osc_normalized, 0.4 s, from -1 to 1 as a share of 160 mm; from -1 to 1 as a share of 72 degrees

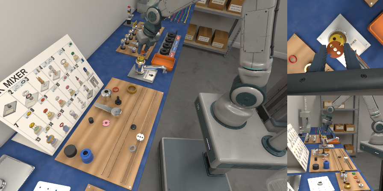R 470 -310 159, 20 -21 -96, -85 -52 -6, 32. Camera 499 431 641, -6 -66 -75, -100 -1 9

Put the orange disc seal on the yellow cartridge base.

[0.017, -0.053, -0.081, -0.006, -0.014, -0.001, 0.55]
